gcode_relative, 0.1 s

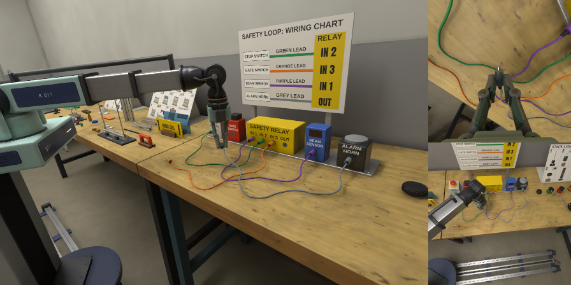R 735 -191 81, 0 1 -100, 99 -10 -1, 14. Base. Camera 578 -924 381, 16 92 -37, 97 -21 -10

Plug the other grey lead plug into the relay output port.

G91 G1 X14.2 Y-5.9 Z0.0 A-0.2 B0.0 C-3.7 S0.4
